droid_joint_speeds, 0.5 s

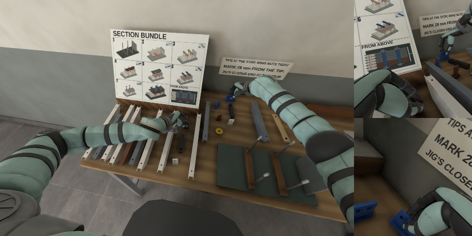R joints 66 28 -47 45 76 -47 24, 708 -142 38, 6 22 -97, 97 22 11, 1, tips 12 33 104, 18 47 105, 3 46 105. L joints 43 48 -60 114 23 -55 118, 490 59 38, 17 -60 -78, -98 -9 -15, 1, tips 12 -33 104, 17 -47 106, 3 -46 105. Torso joints 265. Base. Head 12 46. Camera 126 17 545, 60 14 -79, 20 -98 -2

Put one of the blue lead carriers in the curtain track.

[0.02, 0.26, 0.02, 0.54, -0.02, -0.37, 0.50, 1.00, 0.000, 0.000, 0.000, 0.000, 0.000, 0.000, 0.000, 0.000, 0.000, 0.13, 0.13, 0.07, 0.21, 0.28, -0.19, 0.04, 1.00, 0.000, 0.000, 0.000, 0.000, 0.000, 0.000, 0.000, 0.000, 0.000, -0.001, 0.000, 0.000, 0.000, 0.00, 0.00]
